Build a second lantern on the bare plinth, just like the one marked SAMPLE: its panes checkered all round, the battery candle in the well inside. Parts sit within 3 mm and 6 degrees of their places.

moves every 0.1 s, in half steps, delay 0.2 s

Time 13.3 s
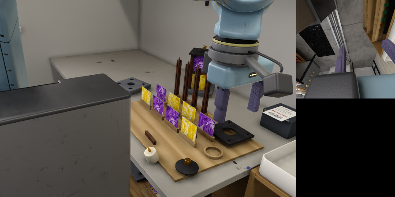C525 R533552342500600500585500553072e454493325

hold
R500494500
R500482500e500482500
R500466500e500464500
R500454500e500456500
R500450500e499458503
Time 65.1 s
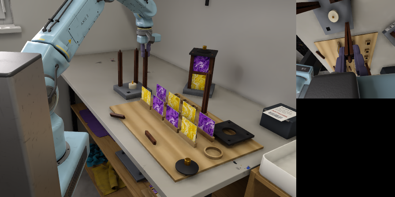C525 R498581536500600500585500553015e464506465

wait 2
R500492500
R500486500
R500488500
hold
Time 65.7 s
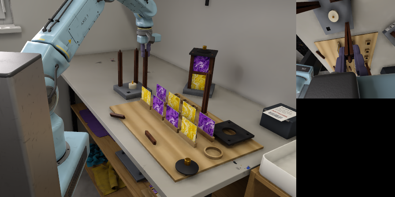C525 R497580536500600500585500553015e464505465

hold
hold
R501504498
R501508498
R501510498
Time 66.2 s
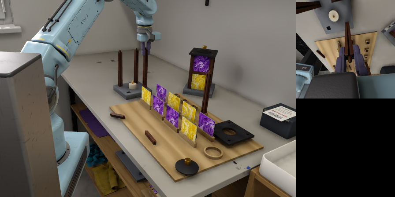C525 R497579536500600500585500553015e464505465

R501510498
R500510500
R500508500
R500508500
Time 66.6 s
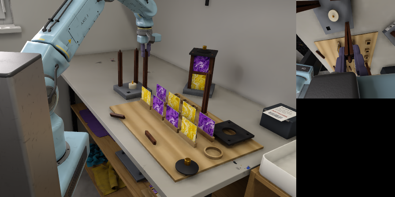C525 R498582535500600500585500553015e464506465

R500508500
R500510500
R500510500
R500508500
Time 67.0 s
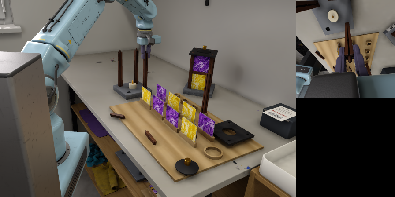C525 R498584536500600500585500553015e464506466

R500506500
R500504500
hold
hold
R500500500
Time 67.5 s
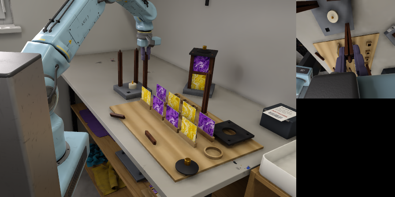C525 R498585536500600500585500553015e464507466

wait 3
R500502500500500500515
hold
R500504500
hold
hold
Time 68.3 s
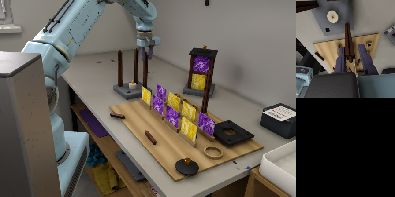C525 R498585536500600500585500553030e464507466

hold
R498484499
R498466499
R499446497
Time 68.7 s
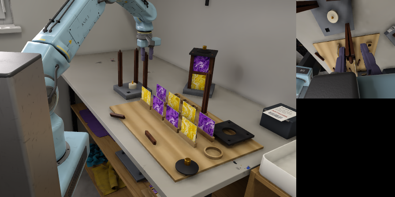C525 R497584535500600500585500553030e464506465

R502436496
R515432485
R533438469
R552466451
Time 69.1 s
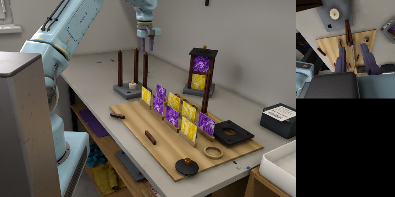C525 R499571534500600501585500553030e463502462

R567492437
R573506432497502501500
R574506430
R574506430500502500500
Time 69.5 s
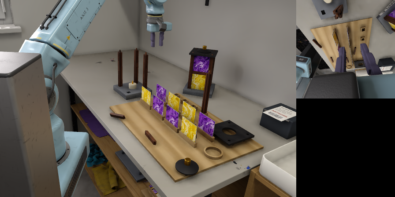C525 R512567521500600500585500552030e469497454

R572506429
R574506430500502500500
R571506433
R574506430
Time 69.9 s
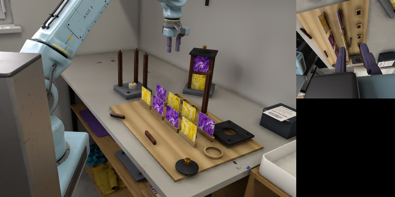C525 R528568506500600500586500551030e477495447

R574506430500502500500
R574506430
R571508433
R567510436498502499500
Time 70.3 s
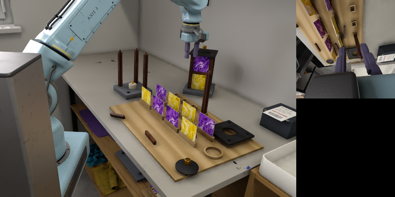C525 R545570491499600500587500550030e485496440

R556512446
R536516468
R517522486
R504516495
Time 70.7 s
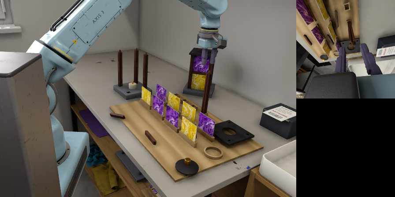C525 R557573479500600500587501549030e492498436

hold
hold
R499500502
hold
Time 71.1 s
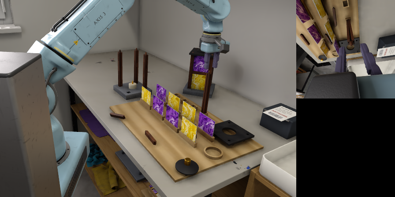C525 R557574478500600499587500549030e492499435

hold
R504516502
R506530502
R504538502
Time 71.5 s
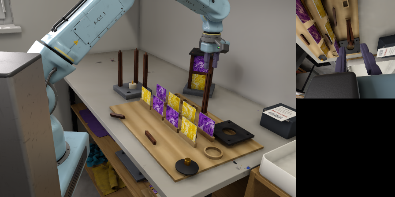C525 R557576479500600500587500549030e493499436

R502538501
R502534501
R502526501
R500514500
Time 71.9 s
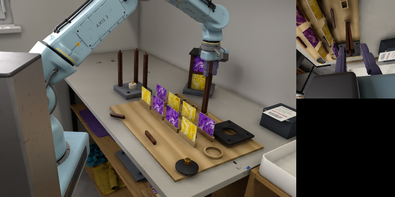C525 R558584479500600499587501549030e495502437

R499504502503500499500
hold
R500500500500500500500
hold
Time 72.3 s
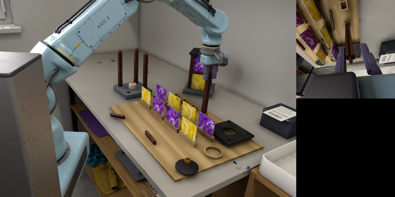C525 R558586479500600501587500549030e495503437

hold
R500498500500500500478
hold
hold
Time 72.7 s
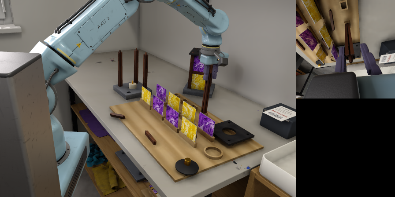C525 R558586479500600500587500549028e495503437

hold
R500498500
R500482500
R500460500
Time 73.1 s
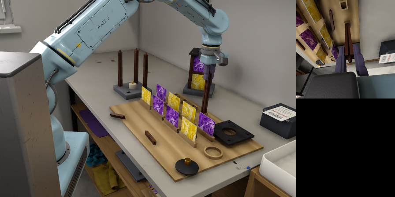C525 R558585479500600500587500549015e495503437

R500434500
R497418501
R481412509
R460418522
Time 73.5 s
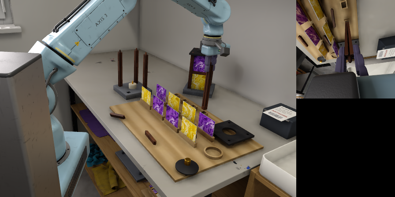C525 R558572479500600500587500549015e493499435

R438442538
R421472546
R413490549500498500500
R408496551
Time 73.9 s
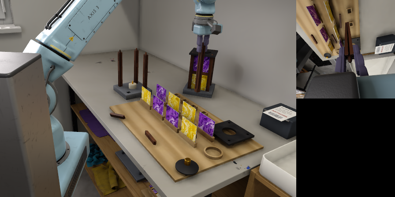C525 R545560487500600500587500549015e483492436

R410506550500498500500
R410514552
R411518553499498502500
R412518551
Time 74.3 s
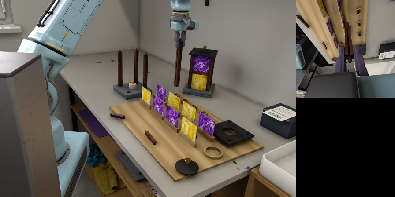C525 R525561498500600500586500550015e472487439

R413518549500498500500
R410516550
R410518552500498500500
R412518551
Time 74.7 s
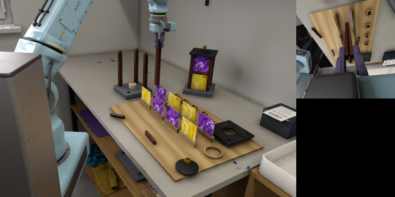C525 R505564509500600500586500552015e464486444

R413520549
R416522548502498501500
R430536540
R450548530
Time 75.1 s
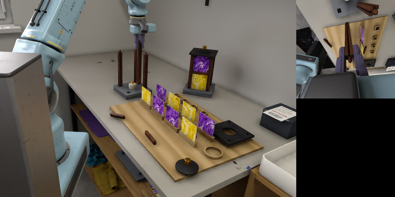C525 R486569520500600500585500553015e456488450

R473546517
R489536506
R498522499
R500512500
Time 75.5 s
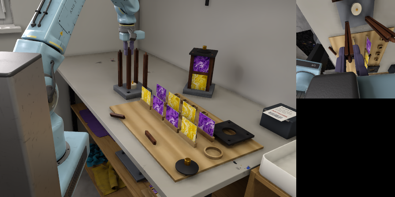C525 R479579524500600500585500553015e455491455

R500504500
hold
hold
R502502501
R503506499500498500500
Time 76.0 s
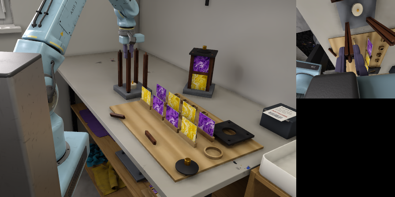C525 R479580524500600500585500553015e455492455

R502508496
R501508498
R500510500
R500510500
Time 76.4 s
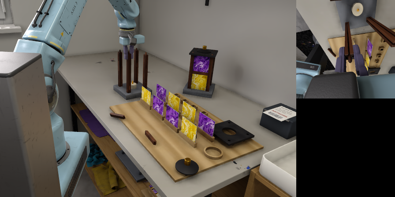C525 R479581524500600500584500553015e455492456

R500510500
R500510500
R500510500
R500510500
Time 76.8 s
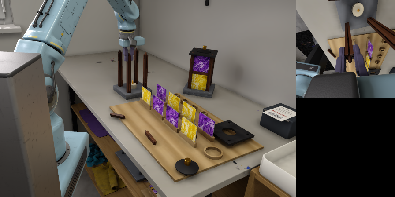C525 R479584524500600500585500553015e455493456

hold
R500504500
hold
hold
R500500500
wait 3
R500502500500500500515
hold
R500504500
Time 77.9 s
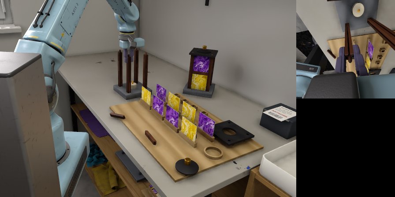C525 R479585524500600500585500553015e456493457

hold
hold
hold
R498482499500500500486
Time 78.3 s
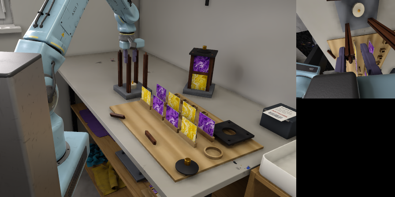C525 R479585524500600500585500553030e456493457

R498462499
R499444497
R503436497
R523452488
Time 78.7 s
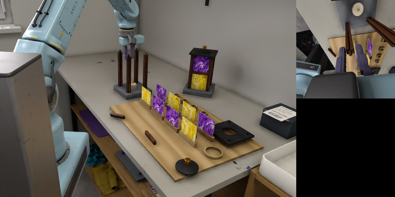C525 R479578524500600500585500553016e455491454

R546480479498502499500
R567518472
R574550471500502500500
R577564468500504500500
